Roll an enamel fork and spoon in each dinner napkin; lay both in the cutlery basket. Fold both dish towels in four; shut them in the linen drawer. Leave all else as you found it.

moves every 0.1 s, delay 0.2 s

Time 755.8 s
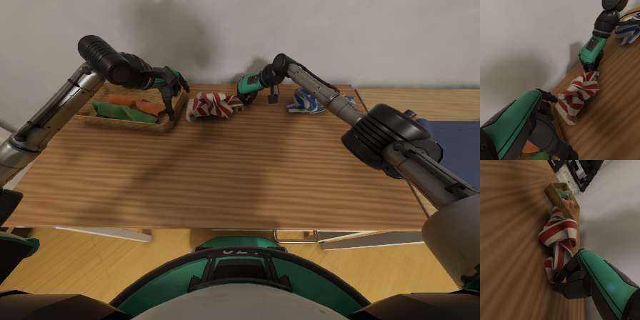C559 R509615390496595530401492514000t513538625i517548625m506543573r490540565l478540559e568561300 L456587354503599510475511404072t515512623i515394623m506456574r490460566l479461560e394567265 E500552

R504490498t503512497i501492497m500500497r500500497l500500498
R503490499t503511497m500500497r500500497l500500498
R504490499m500500497r500500497l500500498
R504490499m500500497r500500497l500501498
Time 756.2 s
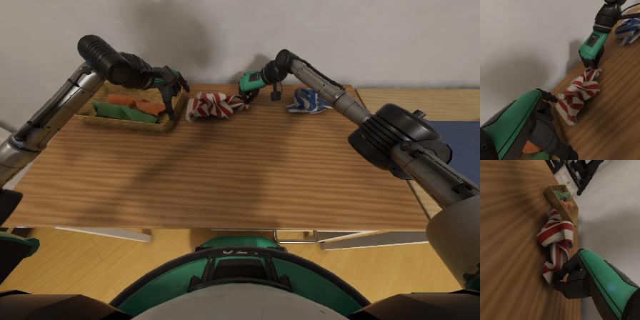C559 R510611389496595530401491514000t512541625i519548625m506543569r490540562l479540555e571560299 L456586354503599510475511404072t515512623i515394623m506456574r490460566l479461560e394567265 E500552

Rm500500497l500501498
R501497499m500501498r500501498l500501498
Rm500501498
Rl500501499
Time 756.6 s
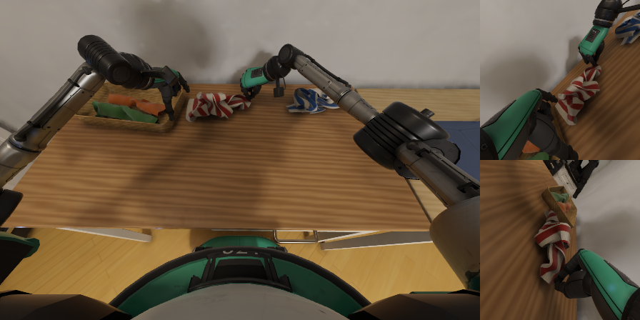C559 R512608389496595530401491514000t510541625i517548625m506543565r490540558l479541553e573559299 L456586354503599510475511404072t515512623i515394623m506456574r490460566l479461560e394567265 E500552

Rr499501499
hold
Rr499502499
hold
R500500500
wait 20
R505490495500501500500
R510481489501501500500e526496495
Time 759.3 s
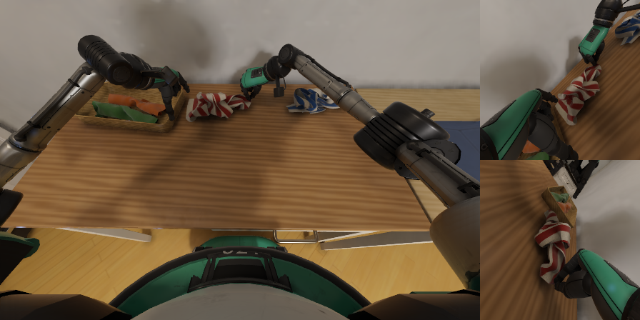C559 R512608389496595530401491514000t510541625i517548625m506544564r490543557l478542552e574559299 L456587354503599510475511404072t515512623i515394623m506456574r490460566l479461560e394567265 E500552

R512476486502501500500e531494493
R510477485t506512496i502489496
R510476486501501500500t506514496i502488495
R510475486t506516495i503486494m500501499
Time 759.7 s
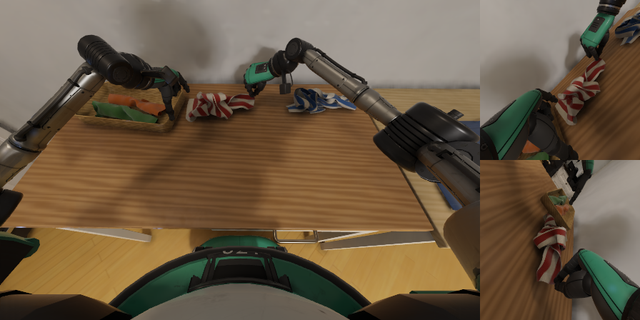C559 R515601385496595532402491515000t510541625i517548625m506544564r490543557l478542552e582558297 L456586354503599510475511404072t515512623i515394623m506456574r490460566l479461560e394567265 E500552

R511474486501501501500t506514496i502488495l500500499
R511475486501501501500t506512496i502489496r500501499
R512476486501501500500t506513496i502488495
R513477484501501500500t506515495i503486494
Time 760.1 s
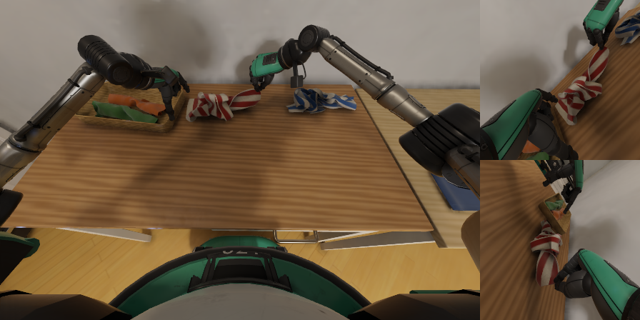C559 R520590379496594534402490517000t510541625i517548625m506545563r490543556l478542551e592556294 L456587354503599510475511404072t515512623i515394623m506456574r490460566l479461560e394567265 E500552

R515479481501501501500t506510497i502491497
R518482478501501501500t506512496i502490496
R519484477501502501500t506514495i502489495
R520485476501502501500t506516495i502487494
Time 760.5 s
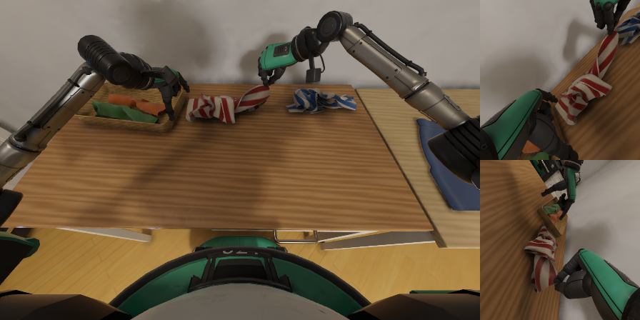C559 R525582372496593536402489518000t510540625i518547624m506545563r490543556l478542551e600554289 L456587354503599510475511404072t515512623i515394623m506456574r490460566l479461560e394567265 E500552

R520485476501502501500t506517494i502486493e526491478
R521484476501501500500t507519493i503484492
R521483476501502500500t507520493i503483492
R521483476501502501500
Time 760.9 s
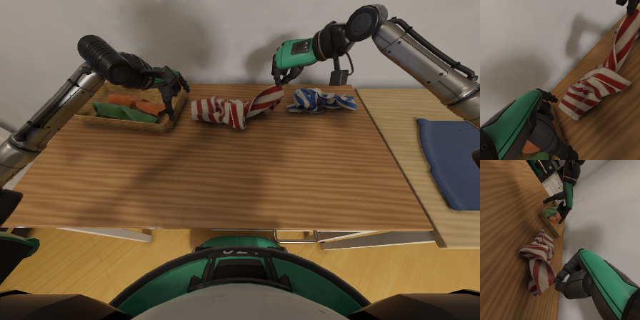C559 R534575363496592538403488521000t510541624i517547624m506545563r490543556l478542551e611551281 L456586354503599510475511404072t515512623i515394623m506456574r490460566l479461560e394567265 E500552

R521485476501502501500
R521486476502501501500
R521486476502502501500
R521485476
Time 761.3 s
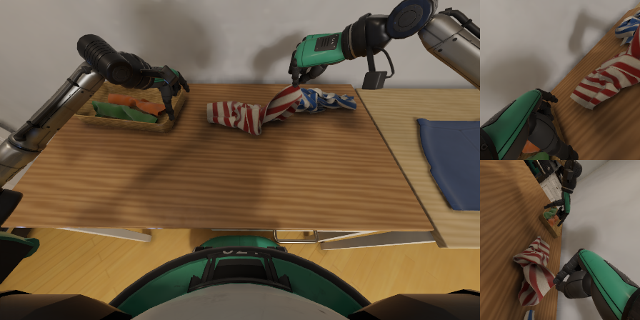C559 R542569353496591541404486523000t509542624i518546624m506545563r490544556l478542551e620547271 L456586354503599510475511404072t515512623i515394623m506456574r490460566l479461560e394567265 E500552

R521484476501502501500
R520485477t508516494i502486493
R513491485500501500500t508518493i502485492
hold
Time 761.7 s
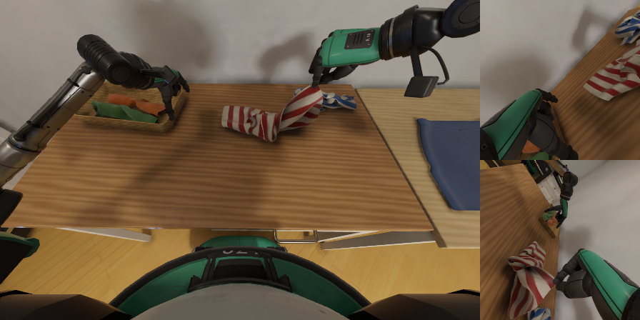C559 R551562343496590543404484525000t509543624i518545624m506545563r490543556l478542551e628541258 L456586354503599510475511404072t515512623i515394623m506456574r490460566l479461560e394567265 E500552

R500500500t508515495i502487494
Rt507509497i501492497
Rt507508498i500494498
Rl501500501
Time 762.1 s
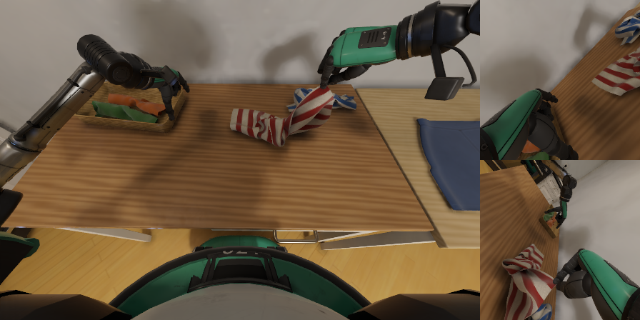C559 R554561341497590543405484525000t508543624i518545624m506545563r490543556l478542551e630538252 L456586354503599510475511404072t515512623i515394623m506456574r490460566l479461560e394567265 E500552

Rr500499500
Rm500499501
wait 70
L515501502501507500500t500491502i499510502
L529501504502514501500t500485502i499516502
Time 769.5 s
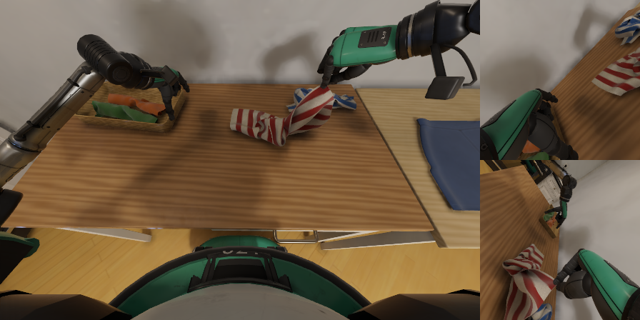C559 R554561341497590543405484525000t508542624i518545623m506544564r490543556l478542551e630538253 L456586354503599510475511404072t515512623i515394623m506456574r490460566l479461560e394567265 E500552

L537502506502517501500t500484501i500517501
L536501506502517501500t500488500i500512500
L536502505501517501500t500490500i500512500
L535501504502517501500t500488500i500513500
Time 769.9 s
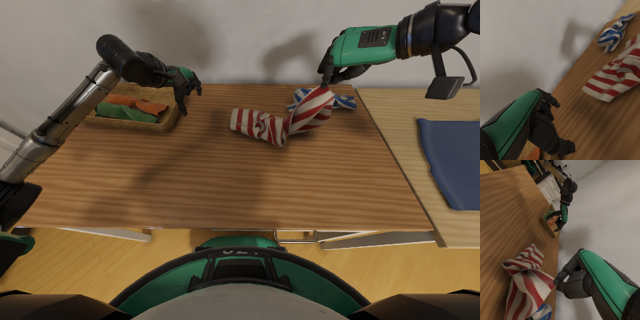C559 R554561341497590543405484525000t508542624i518545623m506544564r490543556l478542551e630538253 L467587356504599511458512410048t515497625i515411625m506456574r490460566l479461560e398569270 E500552

L535501504502517501500t500487500i500512500
L535502503502517501500t500490500i500512500
L536501504502516501500t500491500i500505500
L537502504502516501500t500493500i500505500
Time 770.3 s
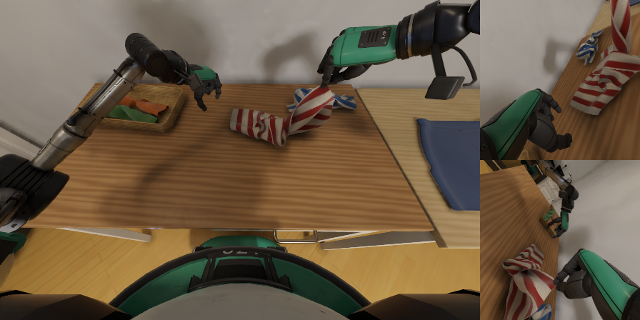C559 R554561341497590543405484525000t508542624i518545623m506544564r490543556l478542551e630538253 L482588358505599512437513424027t515483625i515426625m506456574r490460566l479461560e406570277 E500552

L536504505503517502500t501496499i501507499r500500499l500500499
L536506505503517502500t500499500i500502500r500499500
L536507505503517502500t500496499i500504499
L536508505504517502500t501488497i501510497m500500498r500499498l500500498
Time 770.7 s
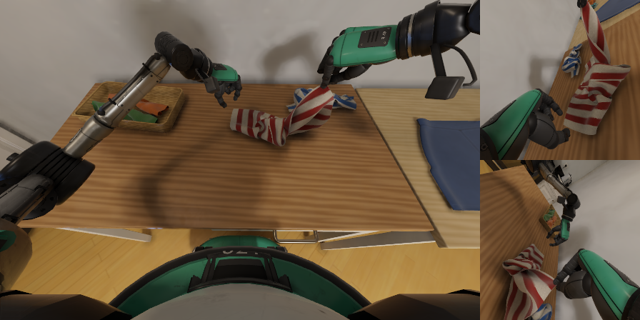C559 R553561341497590543405484525000t508542624i518545623m506544564r490543556l478542551e630538253 L496589360505599514420512441015t515475624i515433625m506457574r490460566l479461559e415570284 E500552

L536508505504517502500t500498500i500502500m500500501r500501500l501500500
L536508506503516502500t500503501i500496501m500500501r500501500
L536507507504516502500i499493502
L536507506504517502500l500500501
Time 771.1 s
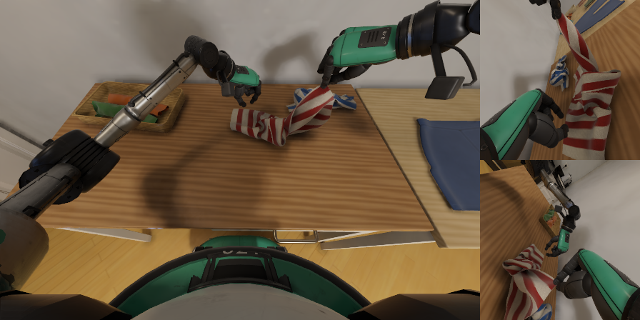C559 R554561341497590543405484525000t508542624i518545623m506544564r490543556l478542551e630538253 L512593363505598517408512463007t515469623i516438624m506457574r490460565l479461558e427570290 E500552

L536507506504517502500
L534507505503515502500
L522505502502510501500
hold
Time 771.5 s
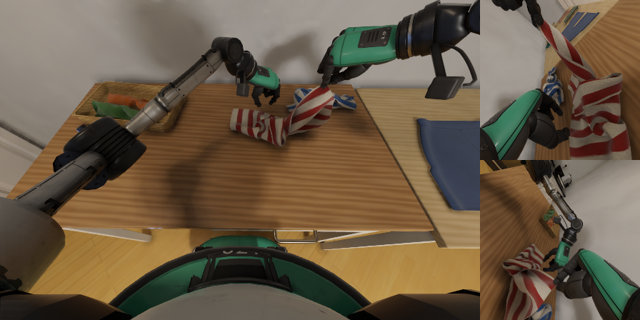C559 R554561341497590543405484525000t508542624i518545623m506544564r490543556l478542551e630538253 L526596366507598520401510486014t515474624i515433625m506456575r490460566l479461560e441566296 E500552

hold
hold
hold
hold
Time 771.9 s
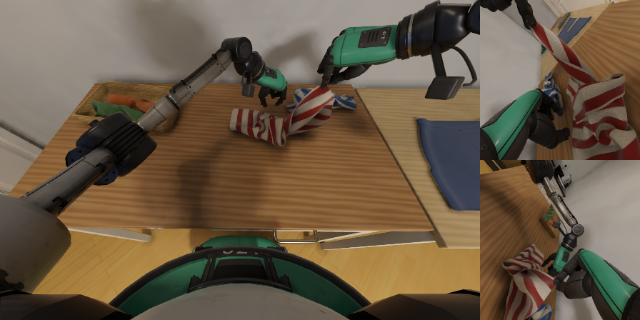C559 R553561341497590543405484525000t508542624i518545623m506544564r490543556l478542551e630538253 L530597366507597521401509492014t515474624i515433625m506456575r490460566l479461560e447565297 E500552

L504507501501506501500
L507514501502511502500
L509516501502514503500
L508515501502514503500
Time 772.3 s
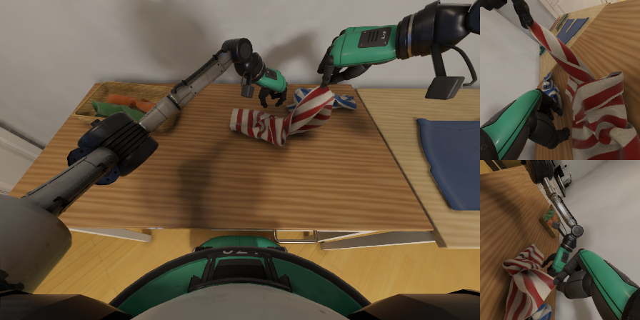C559 R554561341497590543405484525000t508542624i518545623m506544564r490543556l478542551e630538253 L531599367508597522400508498015t515474624i515433625m506456575r490460566l479461560e447565297 E500552

L508514501501515503500e520487504
L507515501501514502500e519485505
L504512501501509501500e513488503
L503510501e507495500
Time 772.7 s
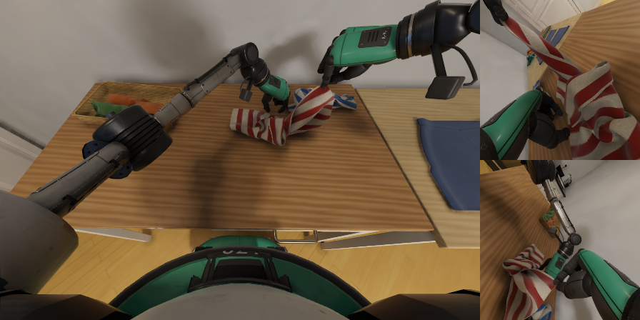C559 R554561341497590543405484525000t508542624i518545623m506544564r490543556l478542551e630538253 L535605367508597522402504518015t515474624i515433625m506456575r490460566l479461560e456561298 E500552

L501509500e503499500
L501509500e501500500
L500509500e500499500
L500509500
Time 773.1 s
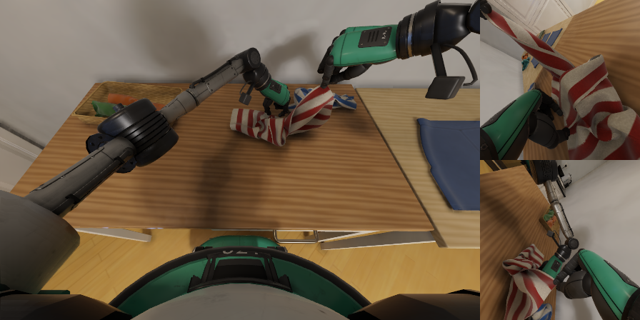C559 R554561341497590543405484525000t508542624i518545623m506544564r490543556l478542551e630538253 L536610367509597522403504523015t515474624i515433625m506456575r490460566l479461560e460558299 E500552

L500509500
L500509499
hold
L500502500
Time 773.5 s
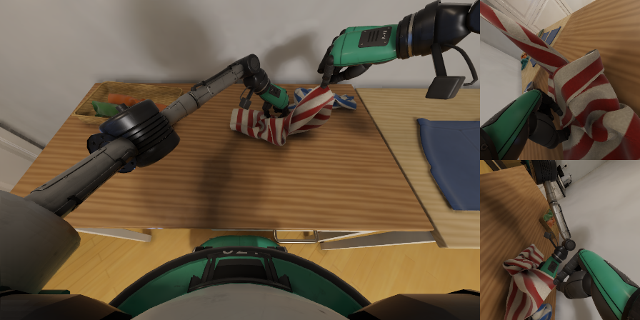C559 R554561341497590543405484525000t508542624i518545623m506544564r490543556l478542551e630538253 L536613367509597522403504523015t515474624i515433625m506456575r490460566l479461560e460558299 E500552

hold
Li500499500
Lt500496500i500503500
Lt500494500i500505500e498496502
L501501499
Lt500495500i500506500
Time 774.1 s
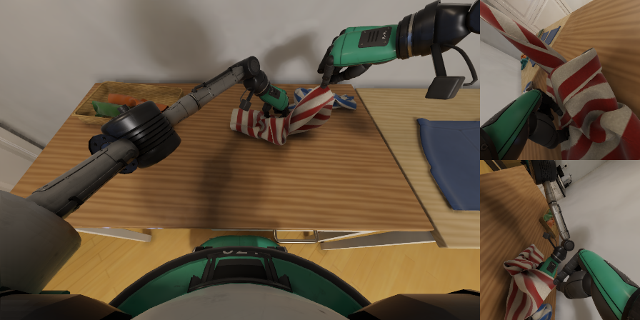C559 R554561341497590543405484525000t508542624i518545623m506544564r490543556l478542551e630538253 L536614367509597522403504523014t515474625i515433625m506456575r490460566l479461560e461559298 E500552

L501501499t500495500i501506500
Lt500495500i501506500
L501501500t500494500i501508500
L500501500t500494499i501508499
